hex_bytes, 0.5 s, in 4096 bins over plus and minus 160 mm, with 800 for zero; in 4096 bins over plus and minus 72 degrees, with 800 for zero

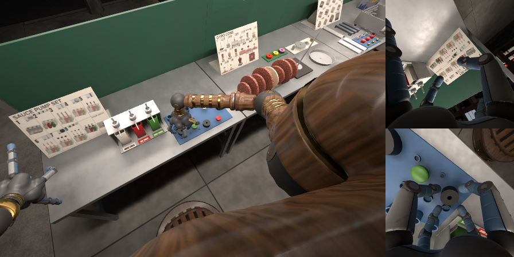R -71 927 550, 0 100 0, -93 0 -36, 67, tips 0 -43 179, 43 0 179, 0 43 179, -44 0 178. L -640 692 192, -38 66 65, -86 0 -50, 57, tips 0 39 179, 146 0 158, 0 -38 179, -145 0 158. Base. Camera 1773, 0 86 52, 100 0 0

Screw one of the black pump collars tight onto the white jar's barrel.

8068068AD800805801C088008618007BA8008008007AB801845800800800800800800800800B46800800800800800800800800800800800800800800800
